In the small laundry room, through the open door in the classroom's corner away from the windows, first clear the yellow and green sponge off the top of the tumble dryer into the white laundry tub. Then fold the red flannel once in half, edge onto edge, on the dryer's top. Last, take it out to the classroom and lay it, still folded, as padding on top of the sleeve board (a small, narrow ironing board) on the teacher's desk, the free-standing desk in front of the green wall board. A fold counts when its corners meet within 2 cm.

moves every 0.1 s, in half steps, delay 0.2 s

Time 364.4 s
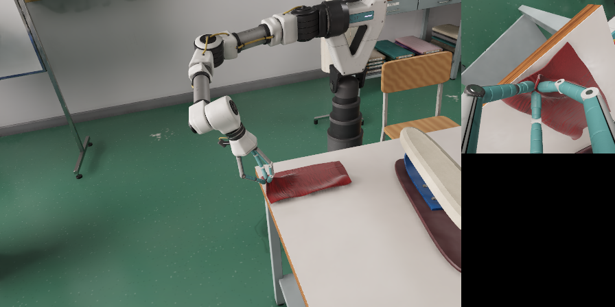C532 R505682496536593509581464547005t500488699i506503700m492502700e469596577

R516472485487470511500
R517466482486464513500
R518462478484460515500
R520460478484458515500
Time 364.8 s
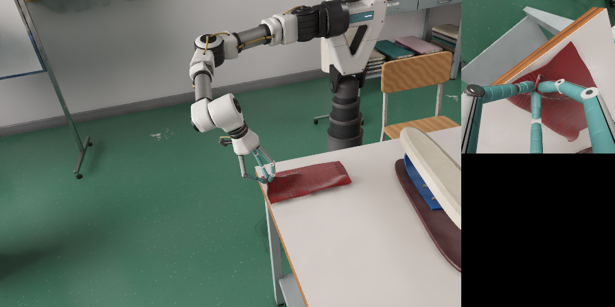C532 R506681495532594509577468555005t500488699i506503700m492501700e470595576

R520462478484458515500e513482474
R518462478486458515500
R518468476486456515500
R517474473486456513500
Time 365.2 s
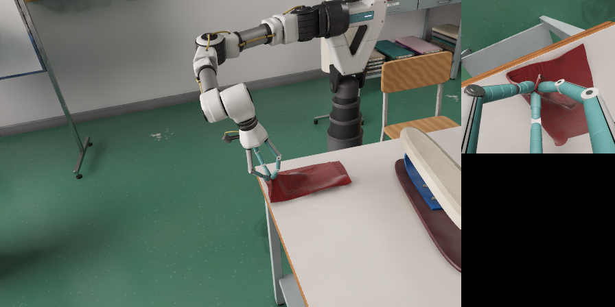C532 R508675491522597507563480575005t500488699i506503700m491501700e472593573

R516484471489454512500
R514488469492454508500
R515494467494454509500
R515498467494454509500
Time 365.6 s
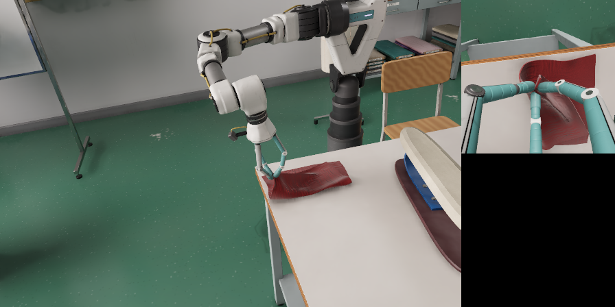C532 R510671486513599504543491590005t500488699i505503700m491501700e474590568

R515500467494454509500
R515498467494454507500
R513498466494452507500
R513500466494452507500e525494467
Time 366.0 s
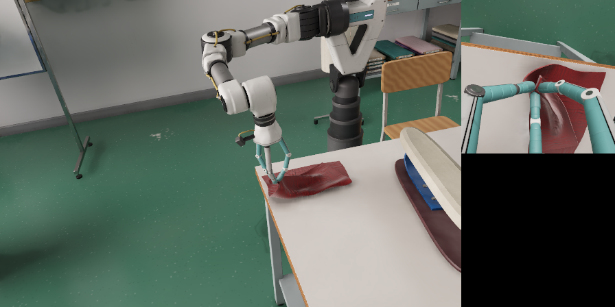C532 R512671480507600504517495598005t500489699i505504700m491500700e478590562

R513502466494452507500
R512504468494454507500
R512508468495454505500
R510514468495454503500
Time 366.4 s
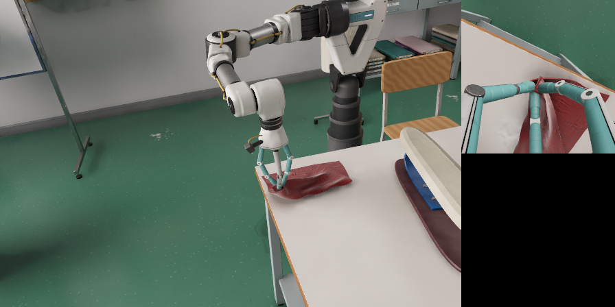C532 R513671473503600502489498599005t500489699i504504700m491500700e482589556

R509518465498452501500
R507520465498452500500
R508522467500452500500
R508522467498452500500
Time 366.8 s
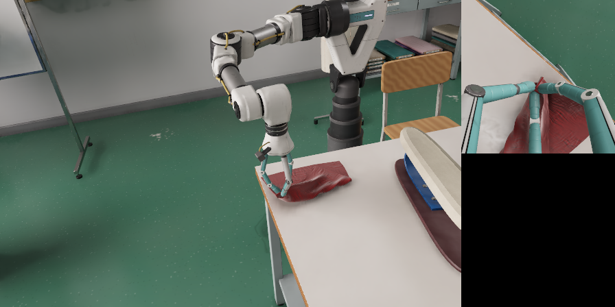C532 R515674467500600500462500592005t500489699i504504700m490499700e486589551

R508522467498452501500
R508524467498452501500
R506526467498452501500
R507528465500454500500
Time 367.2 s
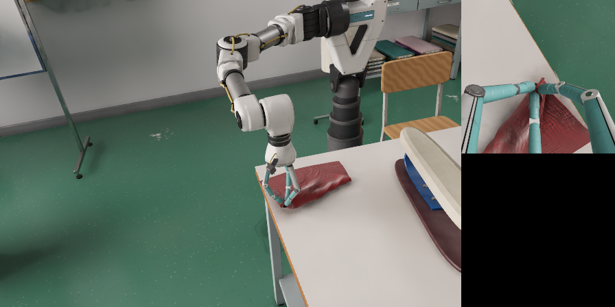C532 R516678461501600500437500578005t500489699i503505700m490499700e491592546

R505532464500454500500
R507534463500454500500
R506532468498460501500
R504524476498468501500
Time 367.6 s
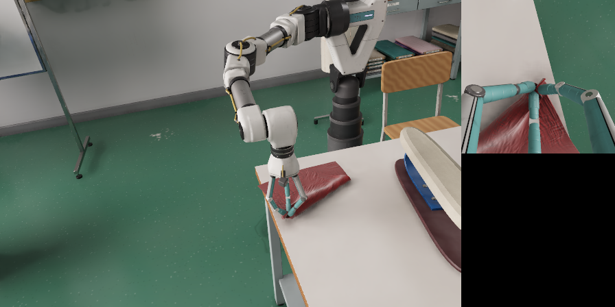C532 R517683454500600501418500558005t500489699i503505700m490498700e497595541

R503514488
hold
R502500500
hold
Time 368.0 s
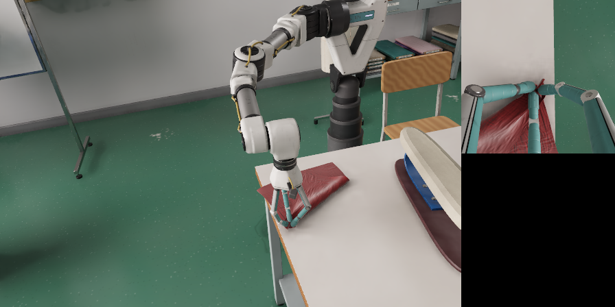C532 R517688449500600500408500540005t500489699i502505700m490498700e502598537

hold
R501494504500498500500
R504480509
R508460517500496500500
R512432528498496500500
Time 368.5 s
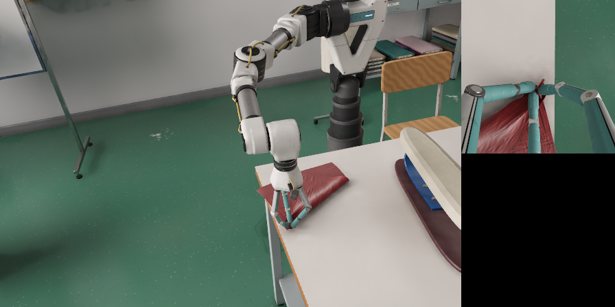C532 R517689449500600500408500539005t500489699i502505700m489498700e503598536

R515406539500494500500e465454526
R519390546500492500500e464448528
R522382551502490500500e468448529
R524380553500488500500e467454531
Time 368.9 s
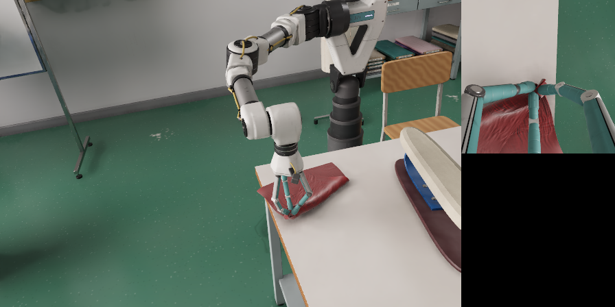C532 R519677453500600499407500536005t500489699i502505700m490498700e498593540

R523380557502484499500e472458530
R524382560502482499500
R526382560502480500500
R528382563502478500500
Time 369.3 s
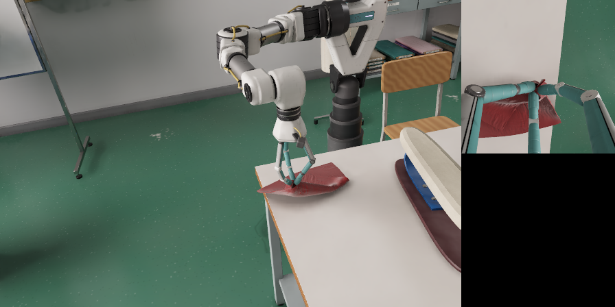C532 R523658462500600499404500529005t500489699i502505700m489498700e491584546

R528384563502478500500
R526384562502478500500
R526384562502478500500
R526382562502476500500
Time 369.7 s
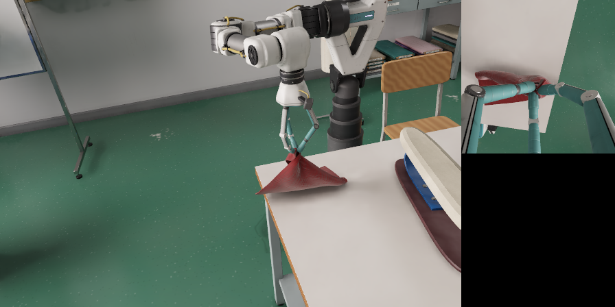C532 R527638472500600499401500517005t500489699i502505700m489498700e487578551

R524382562502476500500e499462514
R522382559500476500500e501460513
R519380556500476500500e503458513
R517378554500474500500e506446516
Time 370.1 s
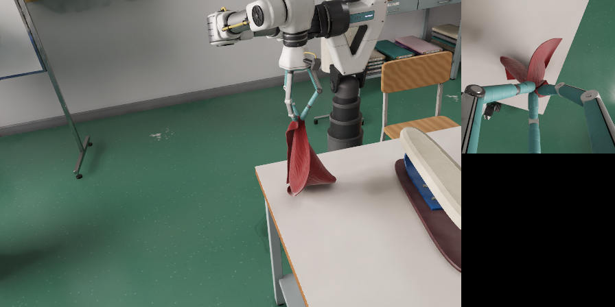C532 R531618482500600500400500503006t500489699i502505700m489498700e486572555

R514376551502472500500e511430521
R513380549502474500500e514420528
R511388546502476500500e515422531
R509410537502482500500e514438526
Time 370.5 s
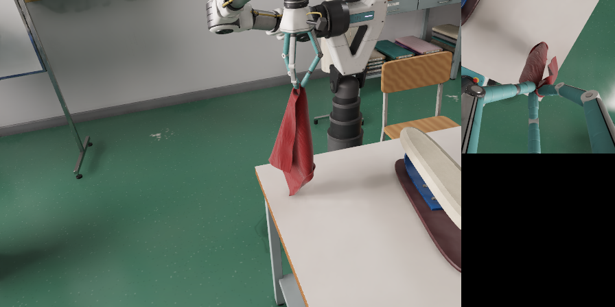C532 R533598491500600499401500487006t500489699i502505700m489498700e487563558

R507432529500486500500e510458519
R504460516500492500500e506478510
Re503488505
R501494504502498500500
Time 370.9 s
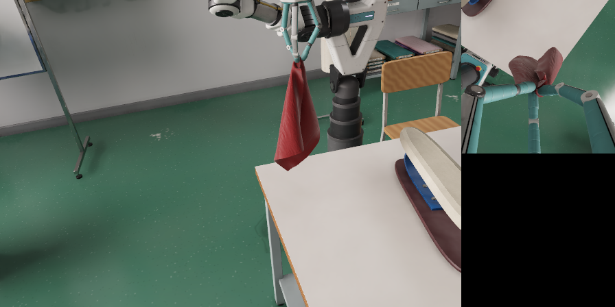C532 R535584497500600500403500477006t500489699i501505700m489497700e489551562

hold
hold
hold
hold
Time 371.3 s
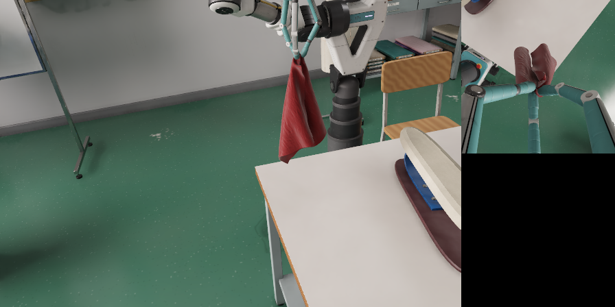C532 R535582497500600500403500475006t500489699i501505700m489497700e490549563

hold
R486500497
R466504487500498500500
R434510475500496500500e483518508
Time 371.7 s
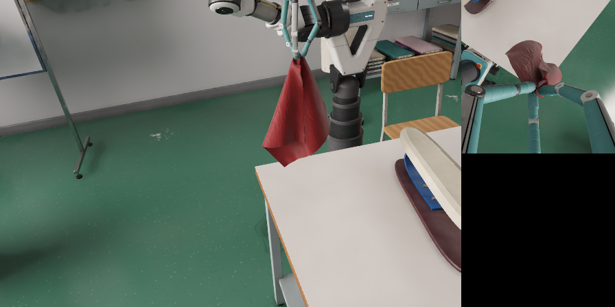C532 R535583497500600501403500475006t500489699i501505700m489497700e490549563

R409516467500492500500e481520512
R390518460498492500500e481520510
R381520458498490500500e484520504
R376524459500490502500e489518501
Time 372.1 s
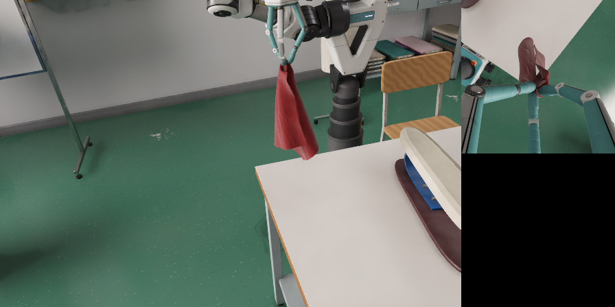C532 R523585493500600501404501473006t500489699i501506700m489497700e488551564

R373528462500490502500
R375534473500490502500
R374542483498490501500
R378552494498490501500
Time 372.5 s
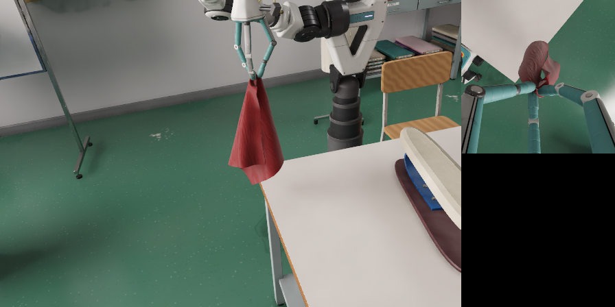C532 R501590485501600501406501467006t500489699i501506700m489497700e486554565

R384562502500490502500
R408580514500492502500
R433600527499494504500
R460616537500494502500
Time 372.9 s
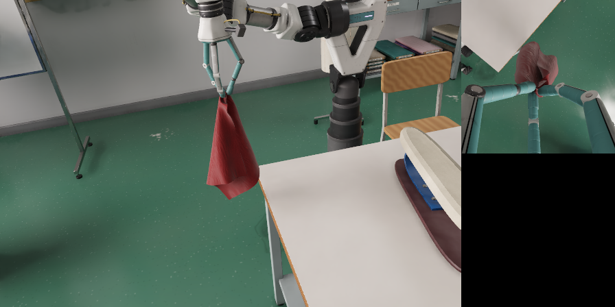C532 R480599484501600501408501462006t500489699i501506700m489497700e482560566

R476622546500494502500e449574555
R484624548e454572559
R489624551498496500500
R488622555498496500500
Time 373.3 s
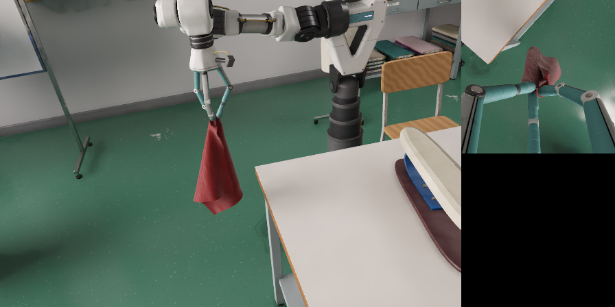C532 R472619489500600501409500458006t500489699i501506700m489497700e474571574

R489620561500496500500
R489612576
R490604588
R490596597
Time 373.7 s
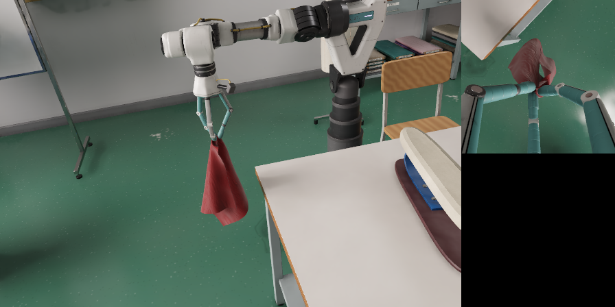C532 R470641498499600500410499456006t500489699i501506700m489497700e467584585

R490594598
R490594598
R490594598e497566600
R495590600
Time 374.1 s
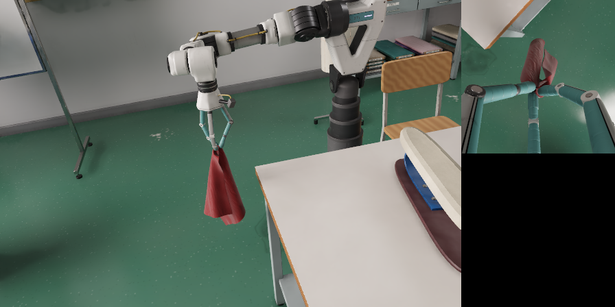C532 R468658514499600500410499456006t500489699i501506700m489497700e463599600

R505588604
R523580607
R539572607e520552600
R556558588e521544582
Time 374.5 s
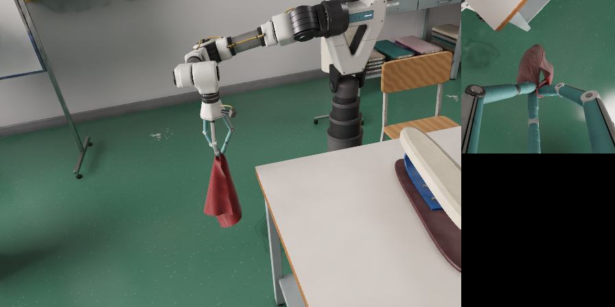C532 R468675531499600500410499456006t500489699i501506700m489497700e463611618

R566548564500498498500e518536560
R571534528e508516518
R573526498e498502485
R571516473e490492458
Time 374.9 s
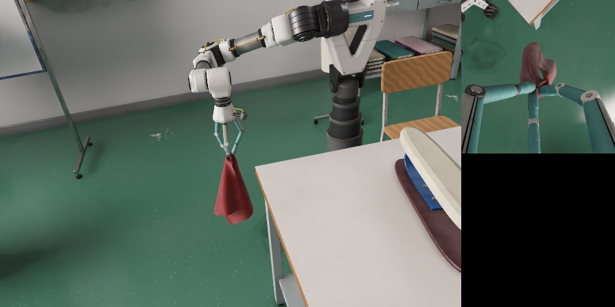C532 R477685545499600500410499456006t500489699i501506700m489497700e467618633

R569510462e486478443
R567504457e481456435
R564500458e480438431
R564500458e483434428
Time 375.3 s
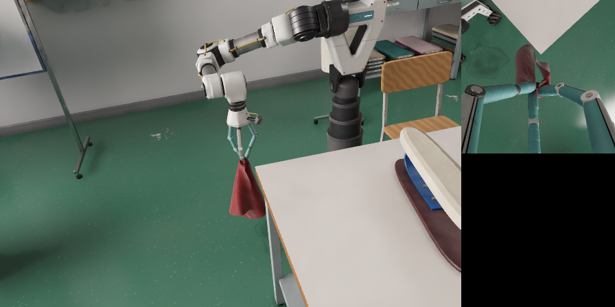C532 R488688541500600501410500456006t500489699i501506700m489497700e466617628

R562498458e488436427
R562498458e495446422
R562496460e499452423
R557496463
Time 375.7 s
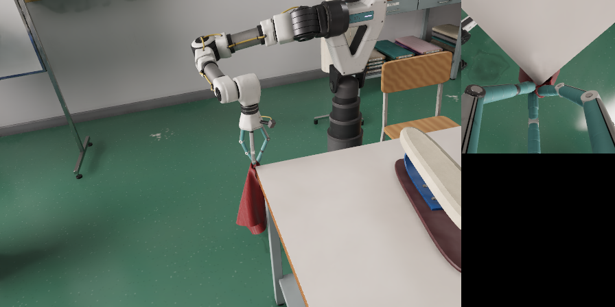C532 R499689533500600501410500456006t500489699i501506700m489497700e463606615

R547496469
R532498479
hold
hold
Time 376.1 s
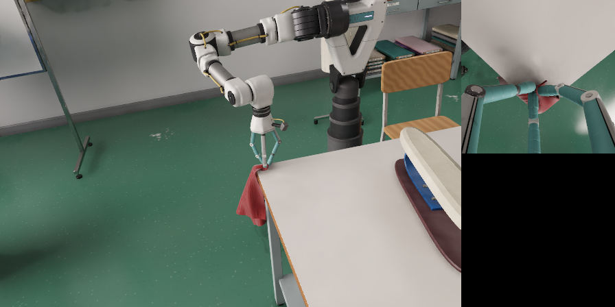C532 R508689526500600501410500456006t500489699i501506700m489497700e463599602

hold
hold
hold
hold
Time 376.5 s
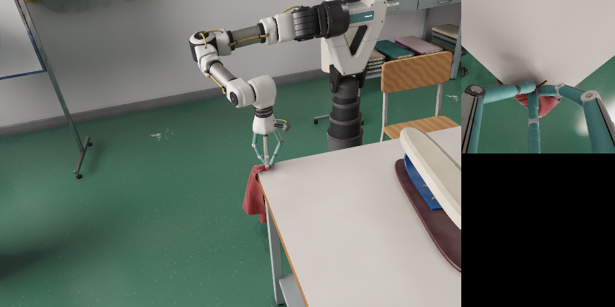C532 R509689526500600501410500456006t500489699i501506700m489497700e463598600

R500496500
hold
hold
hold
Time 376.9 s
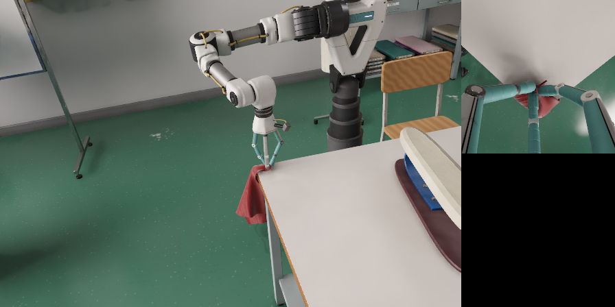C532 R509689526500600501410500456006t500489699i501506700m489497700e463598600

hold
hold
hold
hold
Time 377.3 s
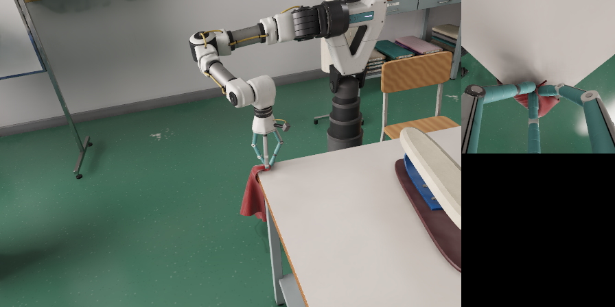C532 R509689526500600501410500456006t500489699i501506700m489497700e463598600

hold
hold
hold
hold
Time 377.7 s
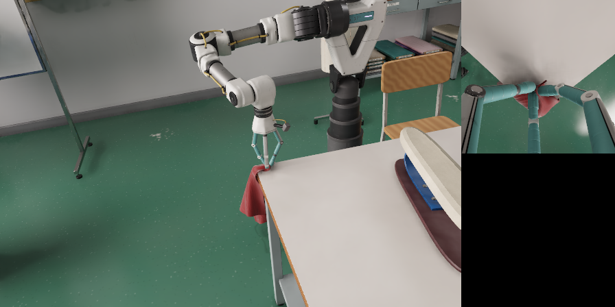C532 R509689526500600501410500456006t500489699i501506700m489497700e463598600

hold
hold
hold
hold
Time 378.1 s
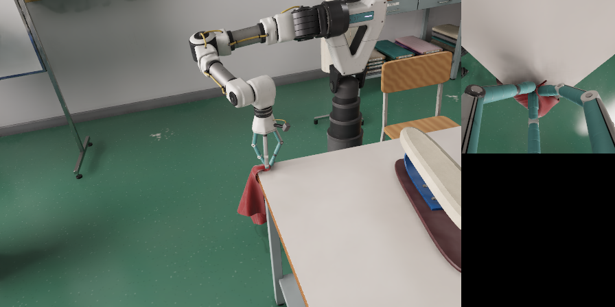C532 R509689526500600501410500456006t500489699i501506700m489497700e463598600

hold
hold
hold
hold
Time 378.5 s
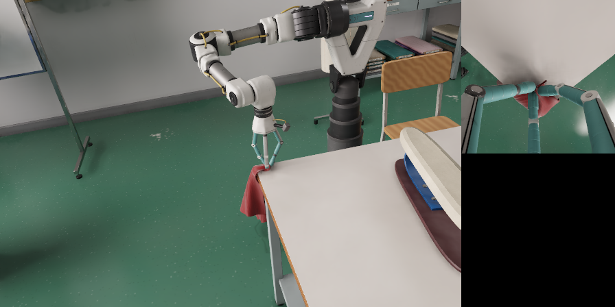C532 R509689526500600501410500456006t500489699i501506700m489497700e463598600

hold
hold
hold
hold
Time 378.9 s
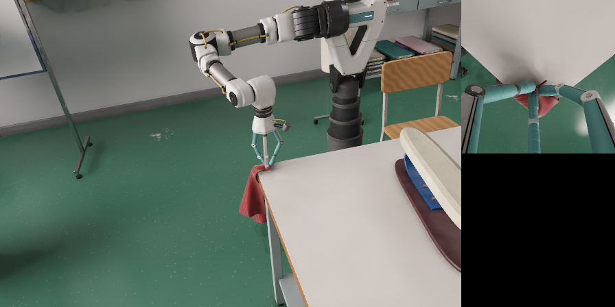C532 R509689526500600501410500456006t500489699i501506700m489497700e463598600

hold
hold
hold
hold
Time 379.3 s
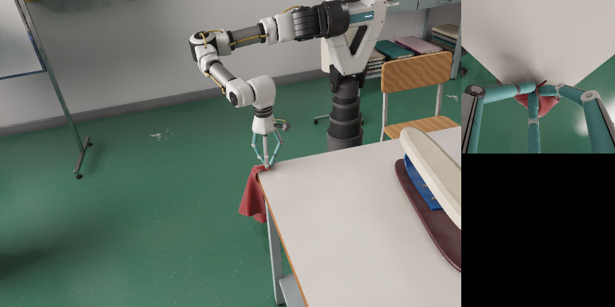C532 R509689526500600501410500456006t500489699i501506700m489497700e463598600

hold
hold
hold
hold
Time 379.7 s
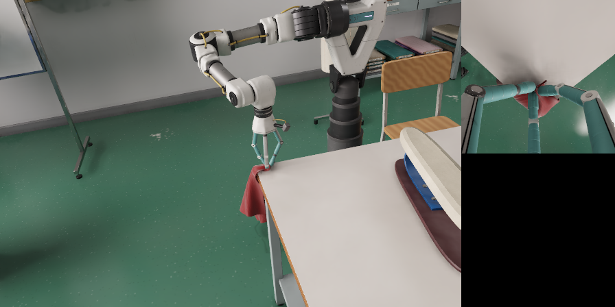C532 R509689526500600501410500456006t500489699i501506700m489497700e463598600

R517498492
R532498481
R547498469
R555498462
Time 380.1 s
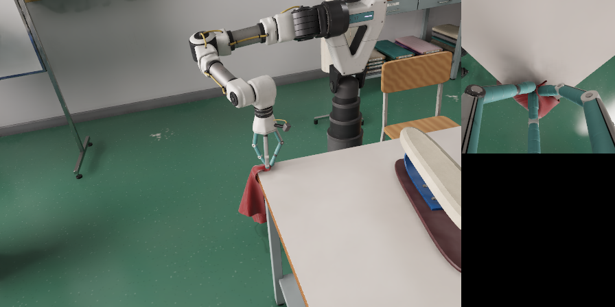C532 R510689525500600500410500455006t500489699i501506700m489497700e463598599

R557498461
R560496459
R560496459
R560496459
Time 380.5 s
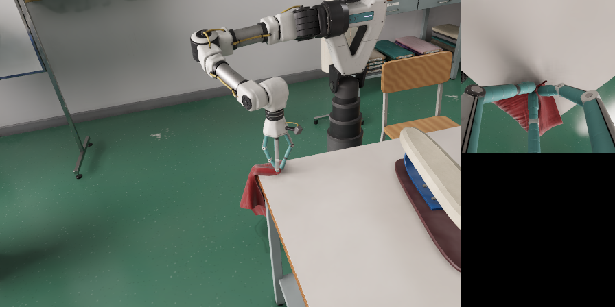C532 R518689518500600501410500456006t500489699i501506700m489497700e466594588

R552498464
R545498470498500500500
R530498481
hold
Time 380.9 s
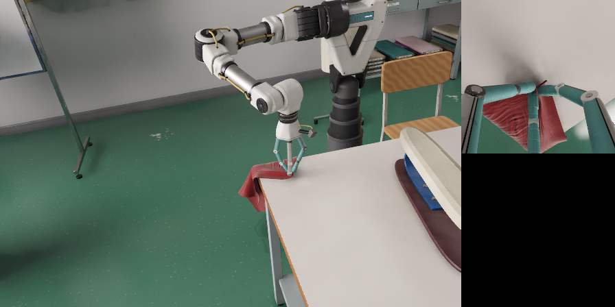C532 R528689511500600501410500456006t500489699i501506700m489497700e470591575

hold
R501496502
hold
hold
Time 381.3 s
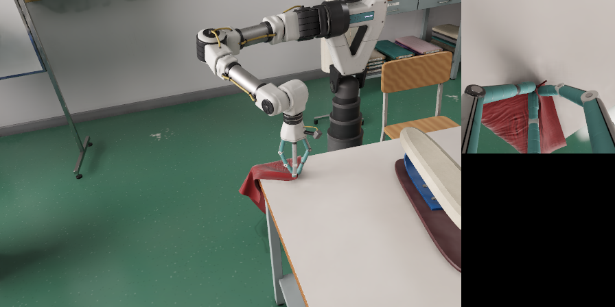C532 R530689509500600500410500456006t500489699i501506700m489497700e472590571

R516498494
R531498485
R548498475
R555498471e535486445
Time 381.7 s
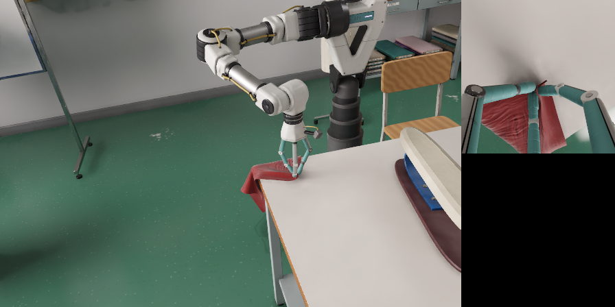C532 R531689509500600500410500456006t500489699i501506700m489497700e472590571

R557498469
R559498470
R560498468
R560500468
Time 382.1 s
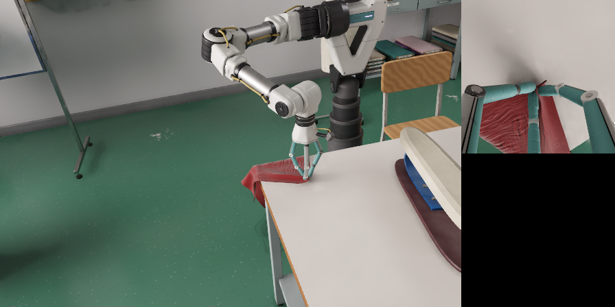C532 R540689503500600500410500456006t500489699i501506700m489497700e478587562

R560500466
R560498468
R552498472
R545498478
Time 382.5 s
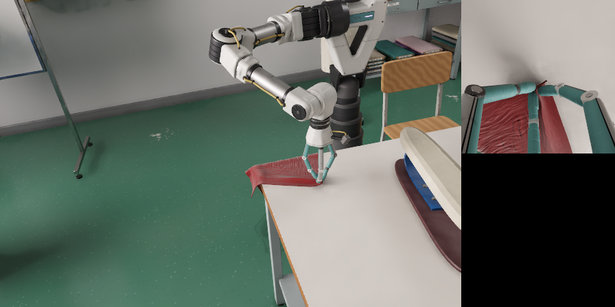C532 R550689497500600501410500456006t500489699i501506700m489497700e485586552

R528498486
R516498494
hold
hold
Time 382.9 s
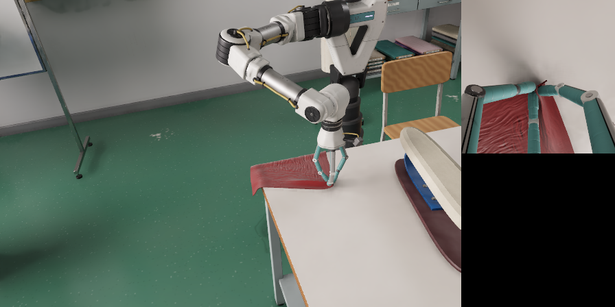C532 R557689493500600500410500456006t500489699i501506700m489497700e491586546

hold
R505498487
R512498470e524498479
R519500451
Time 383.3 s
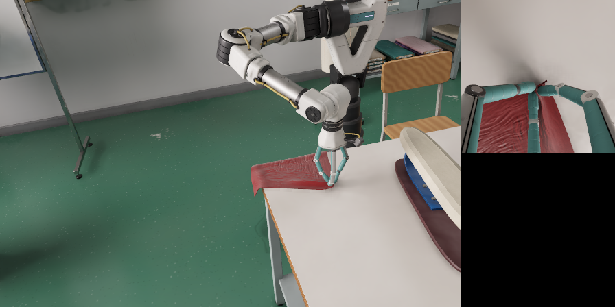C532 R557689493500600500410500456006t500489699i501506700m489497700e492586545

R523500440
R528500437
R532500438
R537500441
